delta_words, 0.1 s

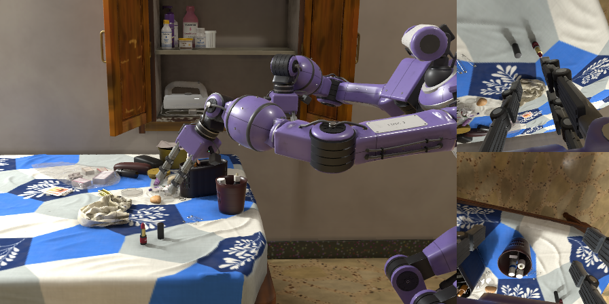R 174 384 1592, 0 100 0, 5 0 -100, 128. L -147 428 1340, -53 83 16, -53 -18 -83, 36. Camera 1201, 0 25 97, 100 -1 0

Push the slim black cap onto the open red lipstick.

R right 0 tipaway 0 L left 30 down 31 away 28 cw 5 tipleft 5
